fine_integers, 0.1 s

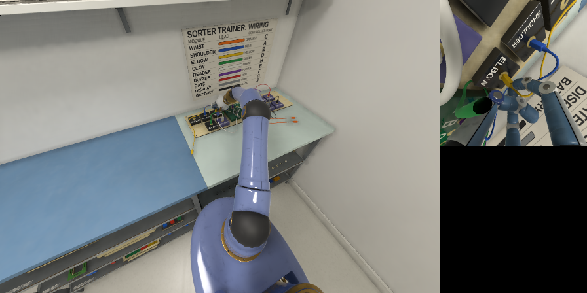R 772 -222 58, 65 20 -73, 71 18 68, 13, tips 0 27 100, 8 2 141, -7 2 142. Base. Camera 9 117 654, 57 -28 -77, -44 -90 0
77167,-22225,5817,15674,20493,8238,1313,0,2749,9953,842,204,14078,-728,195,14185,0,0,0

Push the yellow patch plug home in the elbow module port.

77277,-22233,5915,15695,20500,8231,0,0,2769,9978,-364,-17,13461,472,-125,13570,0,1,0
